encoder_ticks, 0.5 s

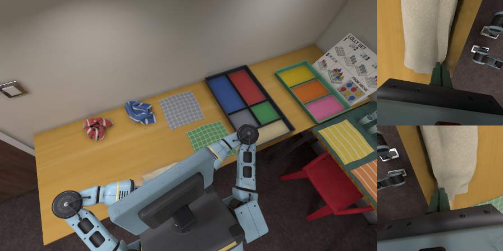R joints 144 34 -105 142 -97 79 18, 362 -119 840, 25 0 -97, 97 0 25, 2. L joints 146 27 -106 140 -95 77 23, 358 90 840, 25 0 -97, -97 0 -25, 2. Torso joints 292. Base. Camera 133 23 1943, 41 -22 -89, -40 -91 4
3687,2432,853,3668,945,2950,2258,2,3704,2355,847,3638,963,2928,2306,2,292,0,0,2048

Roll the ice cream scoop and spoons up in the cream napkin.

3682,2432,853,3671,997,2931,2251,31,3687,2357,859,3637,1014,2919,2293,28,292,0,0,2048
